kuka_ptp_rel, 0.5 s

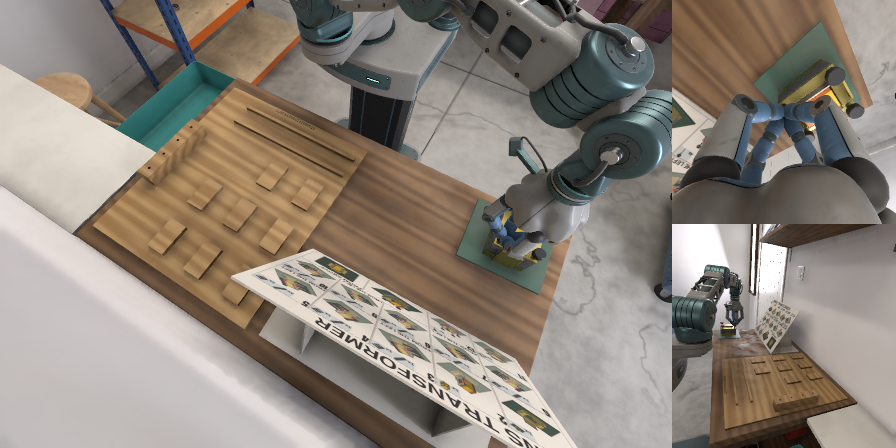R joints 1 -70 56 50 0 74 -28, 408 488 99, 0 1 -100, -13 99 0, 4, tips 0 -12 154, 11 0 155, 0 11 154, -11 0 154. Torso joints 593. Base. Camera 758 335 617, -37 -21 -91, -51 86 1

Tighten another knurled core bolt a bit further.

PTP_REL {A1 -0.30, A2 0.39, A3 -0.48, A4 0.88, A5 -0.14, A6 -0.52, A7 12.61}
GRIP(0.0)
